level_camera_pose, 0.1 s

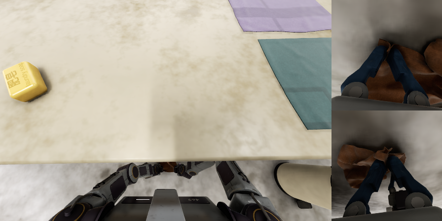R 85 942 -106, -24 97 0, 1 0 -100, 3. L -44 1021 -114, 28 96 0, -1 0 100, 2. Base. Head 0 69. Camera 1036, 0 93 36, 100 0 0
R521735223476597500501500400003 L489755221528596500499500600002 B500500500 E500500

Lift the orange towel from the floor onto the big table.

R521735223476597500501500400006 L488752221526597500499500600000
